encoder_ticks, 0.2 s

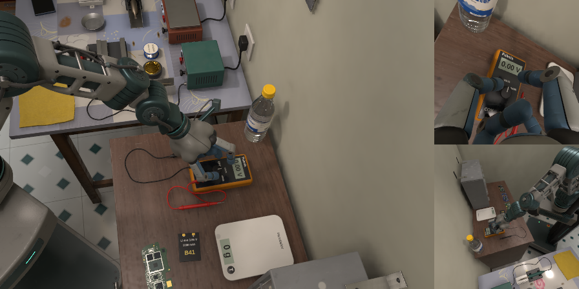R joints -105 49 29 111 18 8 114, 379 518 76, 52 24 -82, 41 -91 0, 38, tips 0 -20 157, 39 0 158, 0 37 158, 23 0 98. Torso joints 543. Camera 544 138 923, -20 44 -88, 83 54 8
854,2603,2383,3308,2249,2144,3350,38,0,-20,157,39,0,158,0,37,158,23,0,98,543

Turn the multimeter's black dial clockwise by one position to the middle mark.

802,2650,2296,3306,2258,2230,3325,38,0,-20,157,39,0,158,0,37,158,23,0,98,543
